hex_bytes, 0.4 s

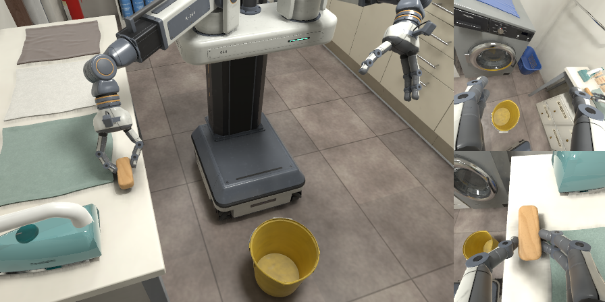R -267 631 552, 19 77 -60, -95 0 -31, 29, tips 0 -23 145, 12 23 146, -12 23 146. L 389 447 654, -34 55 -76, -90 -43 9, 126, tips 0 75 145, 12 -74 147, -12 -74 147. Camera 1483, 0 72 69, 100 0 0

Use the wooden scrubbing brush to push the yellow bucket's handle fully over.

82C7FB7C7800800800E3880080E7EF8007F17F18007F27F1800800800800800800000800800800800800800800800800
